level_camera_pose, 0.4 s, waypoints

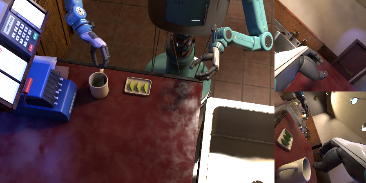R -153 1457 982, 6 74 -67, 74 -49 -47, 30, tips 15 24 124, 21 69 125, 4 69 126. L 236 1462 953, -89 8 -45, -45 0 89, 30, tips 15 -24 124, 21 -69 125, 4 -69 126. Camera 1612, 0 86 51, 100 0 0
R462864496506574433574451453030t500500500i500500500m500500500 L559866488411508455455500589030t500500500i500500500m500500500

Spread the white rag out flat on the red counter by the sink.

R463863498503560420540426446030
